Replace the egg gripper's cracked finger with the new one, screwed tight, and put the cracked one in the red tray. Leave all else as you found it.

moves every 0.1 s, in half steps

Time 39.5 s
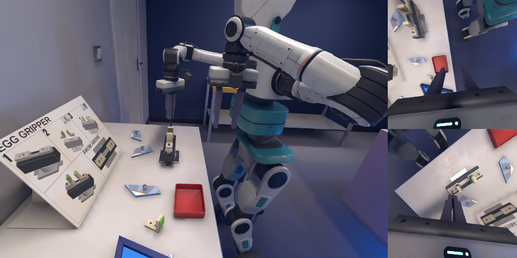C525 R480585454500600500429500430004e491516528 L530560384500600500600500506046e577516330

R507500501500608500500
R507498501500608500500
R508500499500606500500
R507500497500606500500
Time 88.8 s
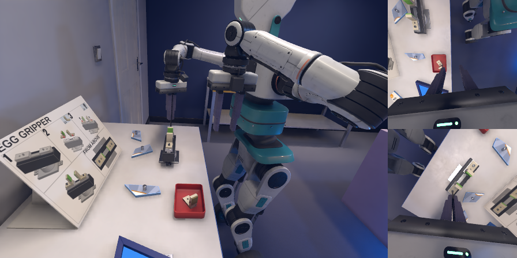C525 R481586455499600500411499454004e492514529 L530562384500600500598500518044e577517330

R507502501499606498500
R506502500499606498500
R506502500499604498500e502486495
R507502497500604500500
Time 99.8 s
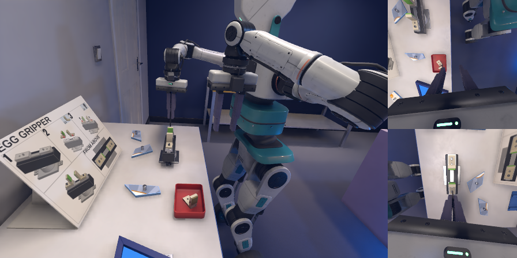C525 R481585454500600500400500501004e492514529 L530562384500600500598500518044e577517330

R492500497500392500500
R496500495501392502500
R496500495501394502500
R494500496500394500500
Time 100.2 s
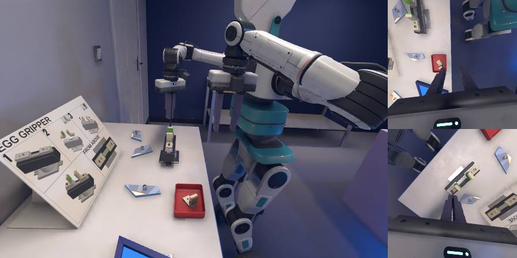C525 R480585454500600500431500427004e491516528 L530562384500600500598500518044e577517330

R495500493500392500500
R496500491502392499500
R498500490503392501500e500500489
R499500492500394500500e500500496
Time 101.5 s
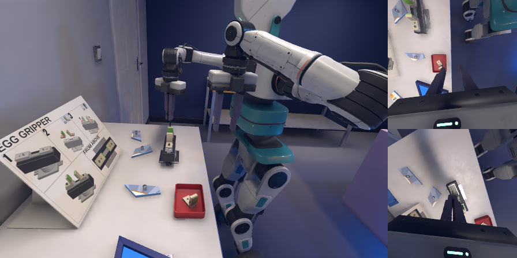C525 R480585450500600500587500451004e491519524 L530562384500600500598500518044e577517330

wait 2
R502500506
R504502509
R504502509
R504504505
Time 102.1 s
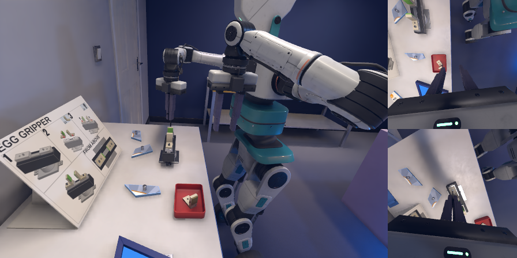C525 R480585452500600500587500451004e491520526 L530562384500600500598500518044e577517330

hold
R500504500
R500506500
R500510500500506500500
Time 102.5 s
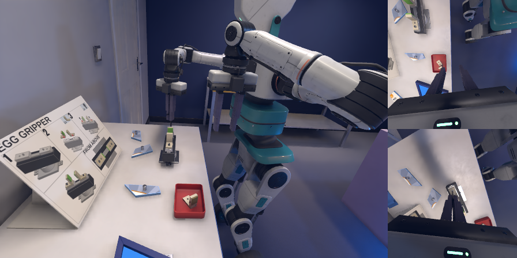C525 R481586452500600500587500451004e491520526 L530562384500600500598500518044e577518330

R496506502500544500500
R495502504500586500500
R495502504500604500500
R498502505500606500500e502488504
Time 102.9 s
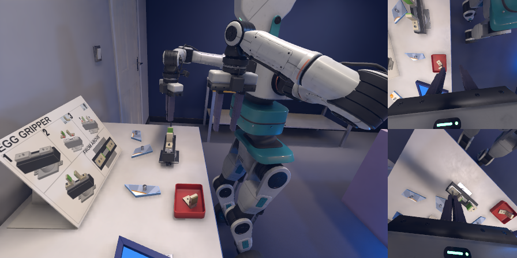C525 R480587452500600500550500413004e491520527 L530562384500600500598500518044e577517330

R498502505500608500500 Le501494502
R499502507499608498500
R501502508497608499500
R503502507498606501500
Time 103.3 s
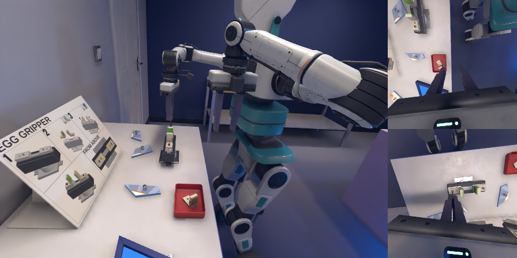C525 R480587454500600500480500402004e491518528 L530562384500600500598500518044e577517330

R504502505500606500500
R505502502502608499500
R506502504500608500500
R508502503498606501500
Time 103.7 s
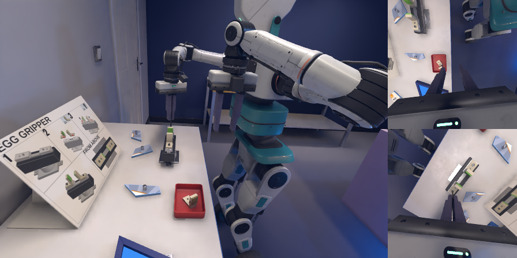C525 R481587455499600501410500457004e491517529 L530562384500600500598500518044e577517330

R507502501497606499500
R506500500499608498500
R506500498499608498500e502486499
R507500495500608500500
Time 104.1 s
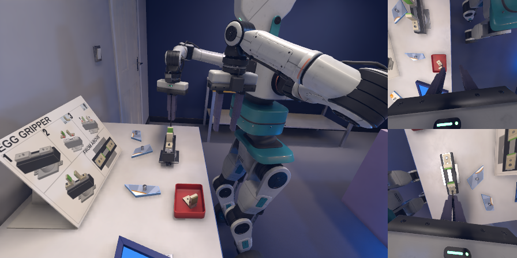C525 R482587455500600500407500536004e492515530 L530562384500600500598500518044e577517330

R507500495500606500500
R507500495498606501500
R504500494498608501500
R501500493499608498500
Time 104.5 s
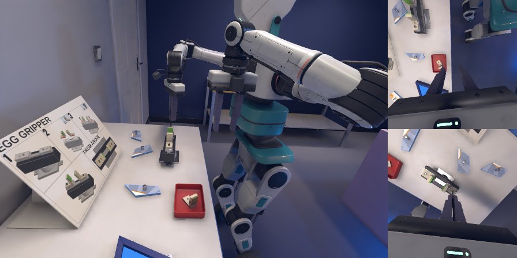C525 R483587454499600500463500593004e492513529 L530562384500600500598500518044e577517330

R500500494499606498500
R499500492500606500500
R497500493500608500500e502484490
R497500493500608500500
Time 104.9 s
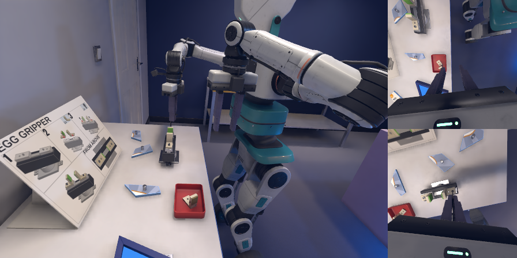C525 R483587453501600500542500591004e492511526 L530562384500600500598500518044e577517330

R498500494499606503500
R496500495499600503500
R497500497500562500500
hold
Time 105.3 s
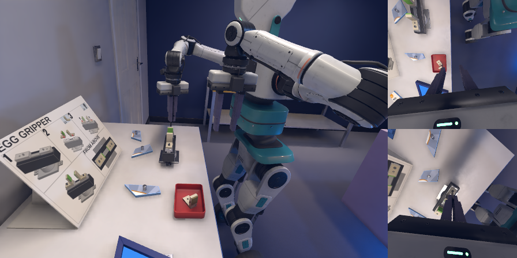C525 R482587452500600500590500545004e493509525 L530562384500600500598500518044e577517330

R500500500500502500500
hold
hold
R500492500
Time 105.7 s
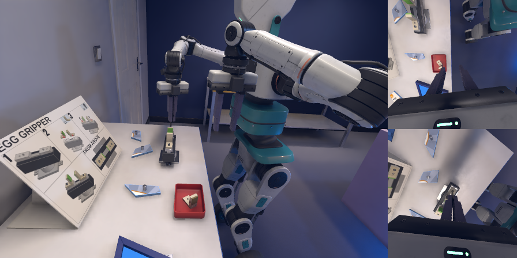C525 R482587452500600500590500544004e493509525 L530562384500600500598500518044e577517330

R500486500500494500500
R503488501500456500500
R503496503500414500500
R504500505500396500500
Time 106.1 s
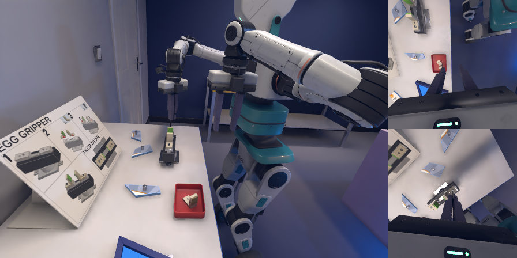C525 R483585452500600500563500578004e493509526 L530562384500600500598500518044e577517330

R504500505500394500500
R502500506500394500500
R499500507500394500500
R498500505500394500500
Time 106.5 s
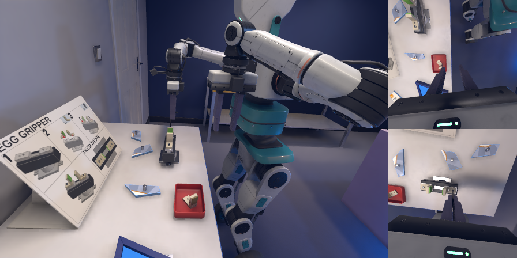C525 R483585453500600500487500599004e492512528 L530562384500600500598500518044e577517330

R498500505500392500500e500504504
R497500503501392502500
R495500504501394502500
R493500503502394499500
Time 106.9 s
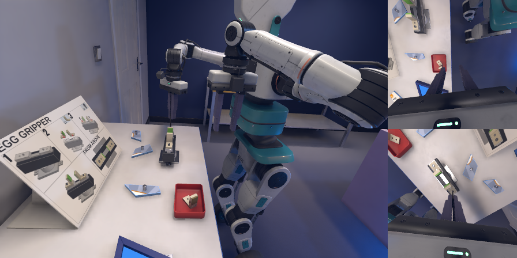C525 R482585454500600500419500558004e492514529 L530562384500600500598500518044e577517330

R492500501502392499500
R494500500500392500500
R493500499500394500500
R493500499500394500500
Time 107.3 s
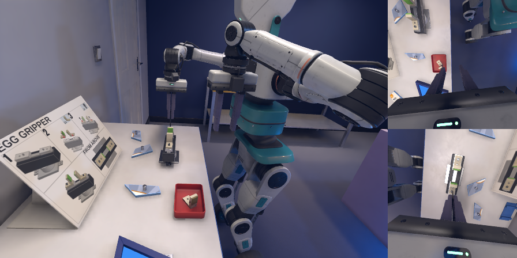C525 R481585454500600500402500481004e491516529 L530562384500600500598500518044e577517330

R494500496500392500500
R494500496500392500500
R493500494500392500500e500502494
R493500494500392500500e500496489
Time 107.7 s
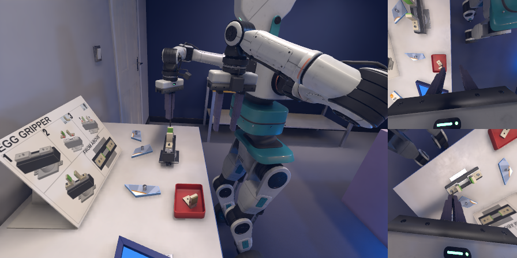C525 R479585453500600500448500415004e491518528 L530562384500600500598500518044e577517330

R497500493501394502500e499500487
R499500492501394502500
R499500492500392500500
R501500493500392500500
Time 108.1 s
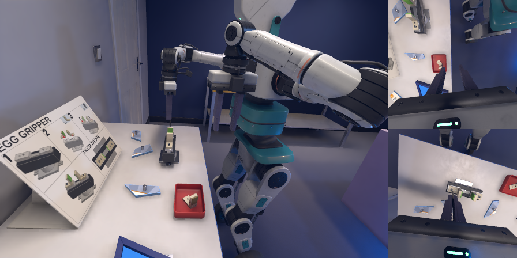C525 R479585452500600500516500401004e491519526 L530562384500600500598500518044e577517330

R503500492500392500500
R505500491503394501500
R504500494501402502500
R501500497500438500500
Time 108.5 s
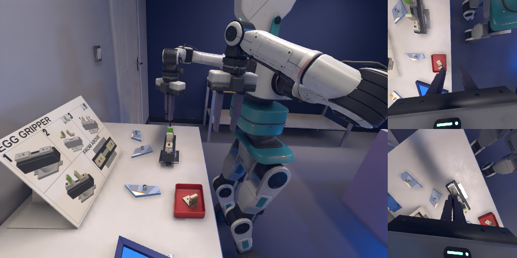C525 R480585450500600500585500447004e491520524 L530562384500600500598500518044e577517330

R500500500500478500500
hold
hold
hold
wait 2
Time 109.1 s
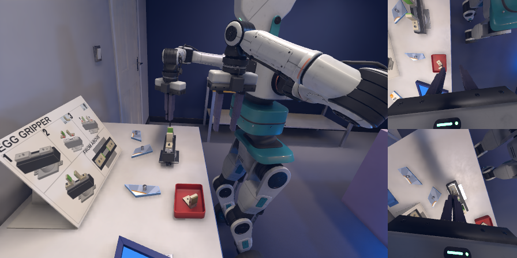C525 R480585450500600500587500451004e491520524 L530562384500600500598500518044e577517330

R502500506
R504502509
R506502508
R504502505
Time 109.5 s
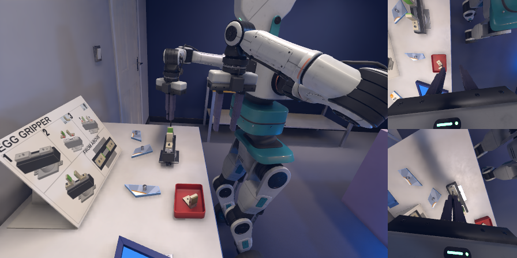C525 R481585452500600500587500450004e491520526 L530562384500600500598500518044e577517330

R501504502
hold
R500506500
R500510500500506500500
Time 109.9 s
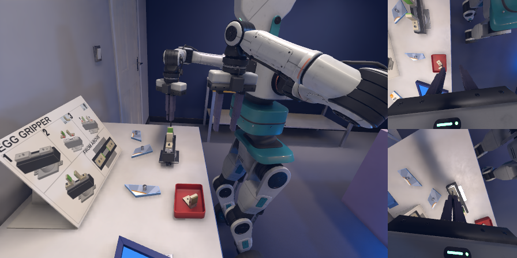C525 R481586452500600500587500450004e491521526 L530562384500600500598500518044e577517330

R499508503500544500500
R497502503500586500500
R493502505499604498500
R496502506499606498500
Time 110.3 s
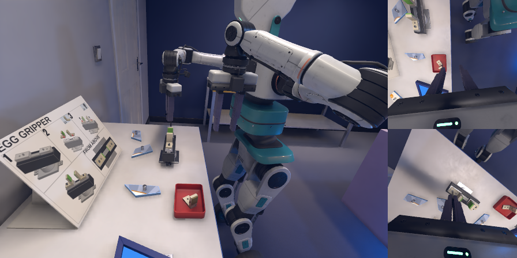C525 R480587452500600500549500413004e491521526 L530562384500600500598500518044e577517330

R498500505500608500500e501490508
R500500506501608502500
R500500506500606500500
R503500507498606501500
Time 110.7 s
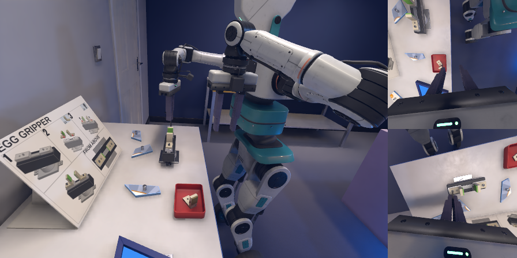C525 R480587454500600500470500405004e491519528 L530562384500600500598500518044e577517330

R505500507498606501500
R504500505499606498500
R506500504499608498500
R507500501500608500500e502490504
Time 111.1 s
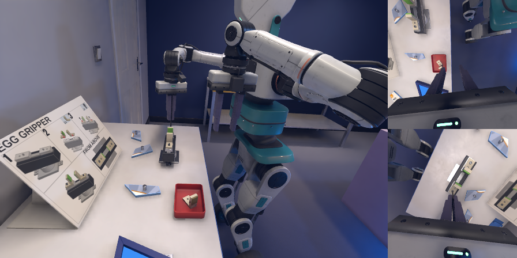C525 R481587455500600500406500466004e491519529 L530562384500600500598500518044e577517330

R509500501500606500500
R506500500499606498500
R506500498499608498500
R506500498499608498500
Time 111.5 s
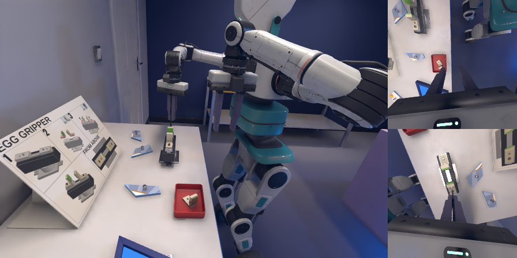C525 R482587455500600500411500545004e491517529 L530562384500600500598500518044e577517330

R507500495498608501500e502486499
R507500495498608501500
R503500492500606500500
R503500492500606500500
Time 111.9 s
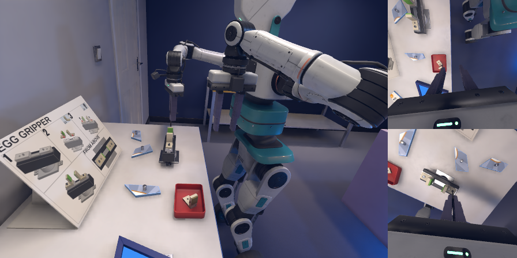C525 R483587454500600500472500596004e492515528 L530562384500600500598500518044e577517330

R501500491500608500500
R501500493498608501500
R498500494497606499500
R496500495497606499500
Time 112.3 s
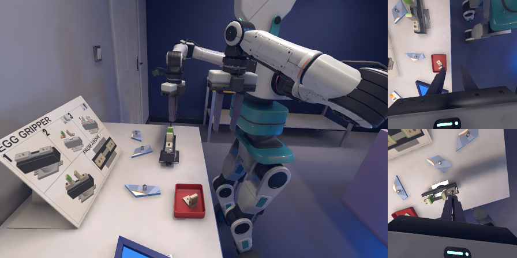C525 R483587452500600499551500586004e492513527 L530562384500600500598500518044e577517330

R495500493499608498500
R496500495500600500500e502484490
R497500497500562500500
hold
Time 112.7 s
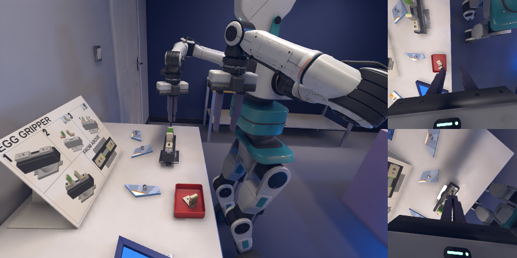C525 R482587452500600500590500544004e492511526 L530562384500600500598500518044e577517330

hold
R500500500500500500500
hold
R500498500
R500492500
R500488500500494500500
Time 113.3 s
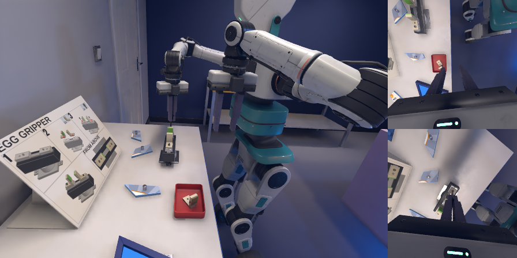C525 R482586452500600500590500544004e492511526 L530562384500600500598500518044e577517330

R503488501500456500500
R503494503500414500500
R504500505501396502500
R504500505501394502500
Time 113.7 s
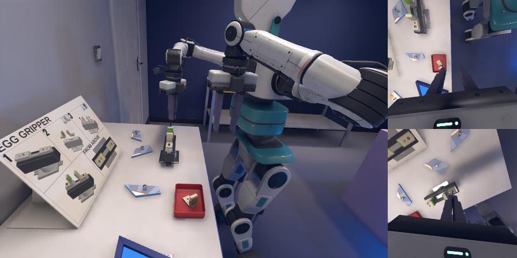C525 R483585452500600500546500589004e492512527 L530562384500600500598500518044e577517330

R502500506500394500500
R500500506500394500500
R498500505500392500500
R496500506500392500500
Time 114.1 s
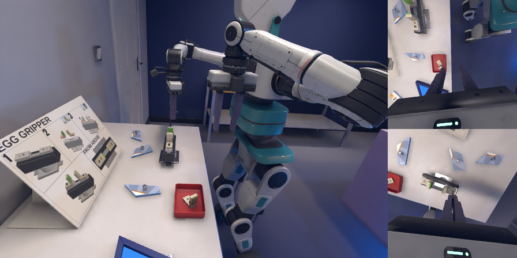C525 R483585454500600500467500594004e492514528 L530562384500600500598500518044e577517330

R495500504500394500500
R495500504500394500500
R495500504501392502500e500500500
R494500502501392502500
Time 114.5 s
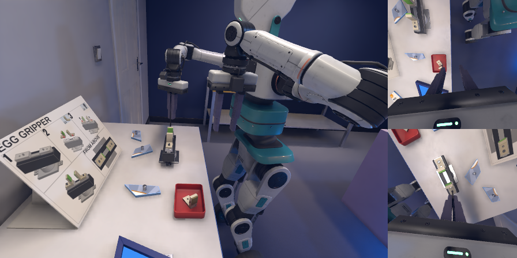C525 R482585454500600500408500540004e491516529 L530562384500600500598500518044e577517330

R494500500500394500500
R492500497502394499500
R490500498500392500500
R492500497500392500500
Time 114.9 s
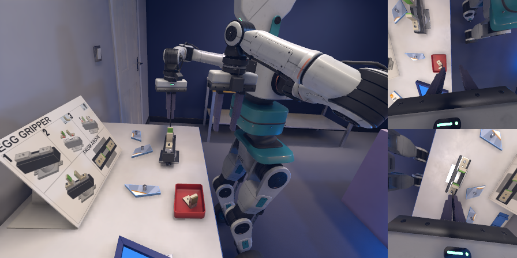C525 R480585454500600500405500470004e491518529 L530562384500600500598500518044e577517330

R492500497500394500500
R495500493501392502500
R499500492501392502500
R498500490502392499500
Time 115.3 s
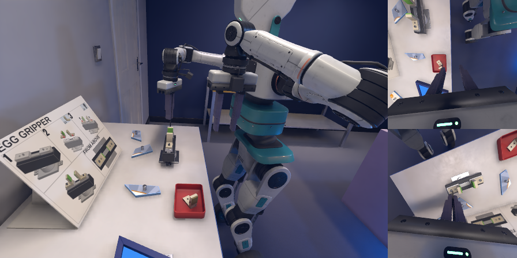C525 R479585453500600500456500410004e491519527 L530562384500600500598500518044e577517330

R497500493502394499500
R498500494500394500500
R501500491500392500500e500498496
R501500493500392500500
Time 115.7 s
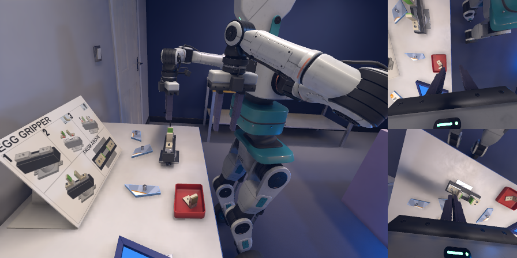C525 R479585451500600500545500411004e491520525 L530562384500600500598500518044e577517330

R503500492501392502500
R504500494501400502500
R503500497500438500500
hold
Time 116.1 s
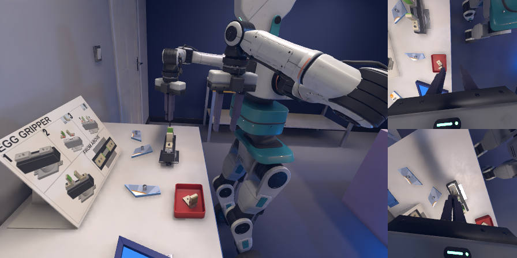C525 R480585450500600500587500451004e491521524 L530562384500600500598500518044e577517330

hold
R501500502500500500500
hold
R500500500
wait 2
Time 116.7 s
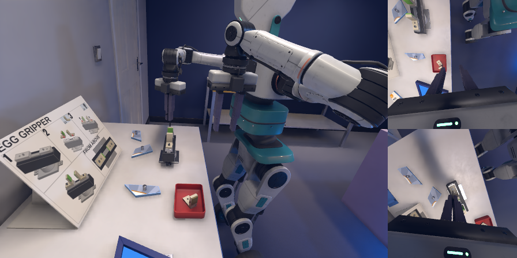C525 R480585450500600500587500451004e491521524 L530562384500600500598500518044e577517330

hold
R504500505
R506502508
R503502507
R502504506
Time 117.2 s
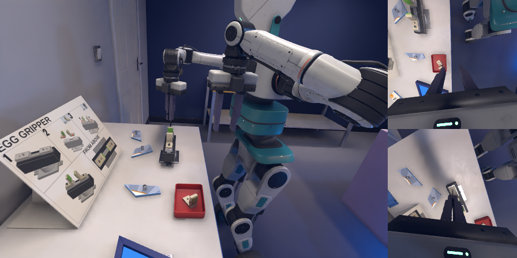C525 R480585451500600500587500451004e491521526 L530562384500600500598500518044e577517330

hold
R500504500
R500506500
R500510500500506500500
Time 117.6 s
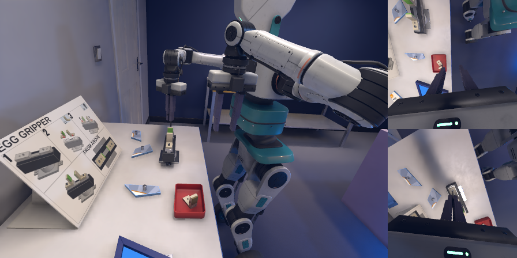C525 R481587452500600500587500451004e491522526 L530562384500600500598500518044e577517330

R498506501500544500500
R496502502500586500500
R495502504500604500500
R498502505498606501500
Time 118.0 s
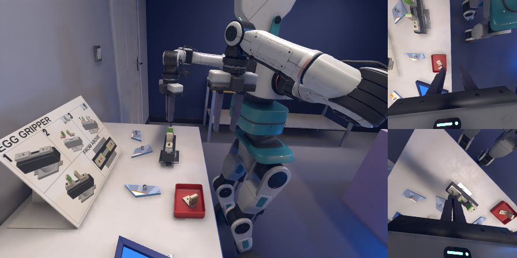C525 R480587452500600501550501413004e491522526 L530562384500600500598500518044e577517330

R499502507498606501500
R499502507497606499500e500494506
R500502506499606498500
R502502506500606500500
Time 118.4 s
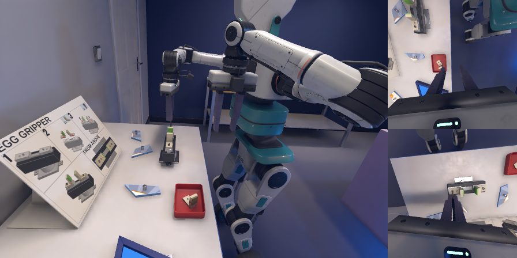C525 R480587454500600500471500404004e491521528 L530562384500600500598500518044e577517330

R504502505500606500500
R506502504498606501500
R508502503498606501500
R505502502499606498500
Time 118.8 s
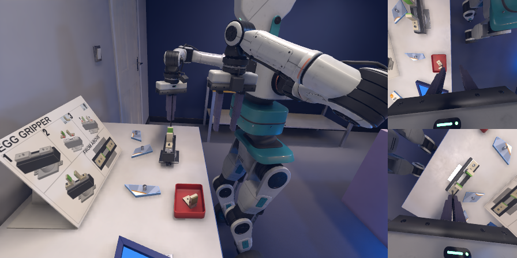C525 R481587455499600500411499455004e491520529 L530562384500600500598500518044e577517330

R506502500499606498500e502488504
R506502500497606499500
R508502499498606501500
R507500495500606500500
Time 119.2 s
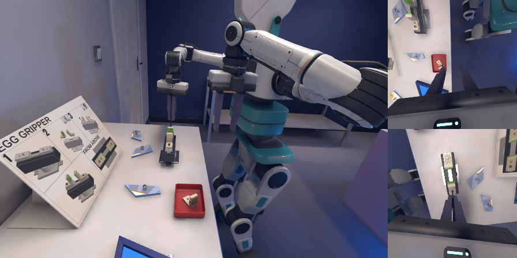C525 R482587455500600500406500534004e491518530 L530562384500600500598500518044e577517330

R506500493500606500500
R506500493498606501500
R504500494498606501500
R501500493497606499500
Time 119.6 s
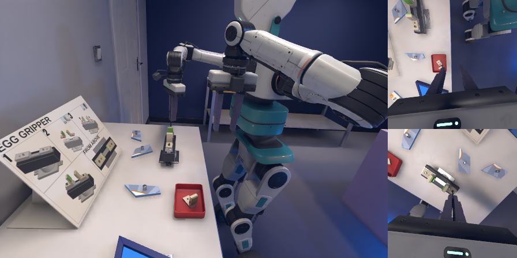C525 R483587454499600500460499591004e491517528 L530562384500600500598500518044e577517330

R501500493497606499500
R501500491500606500500
R499500492500606500500
R497500493498606501500
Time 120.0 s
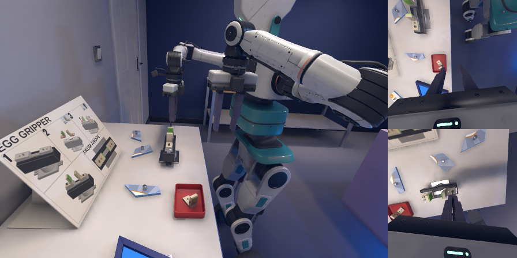C525 R483587453500600500538500592004e491515527 L530562384500600500598500518044e577517330

R498500494498606501500e502486495
R494500496499600498500
R497500497499564498500
R499500498500524500500
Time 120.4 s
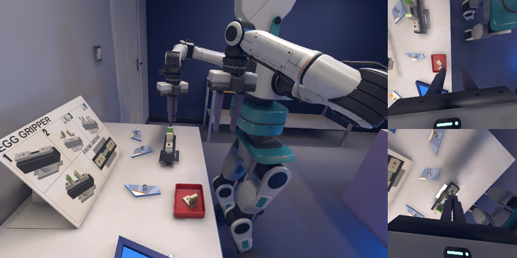C525 R483587452500600500586500551005e492513526 L530562384500600500598500518044e577517330

hold
hold
R501500502500480500500
R501498502500458500500
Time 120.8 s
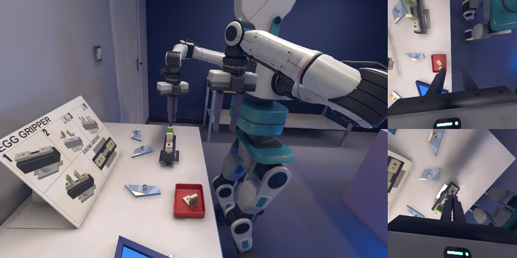C525 R483587452500600499584501555005e492514526 L530562384500600500598500518044e577517330

R501488502502466499500
R500478500502482499500
R502480499504480500500
R501486502506470500500
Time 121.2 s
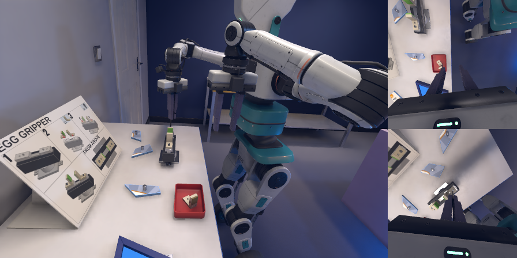C525 R483584452500600501570499571004e492512525 L530562384500600500598500518044e577517330

R499488503507460497500
R500486504509450496500
R502482504512438497500
R501480502514428496500
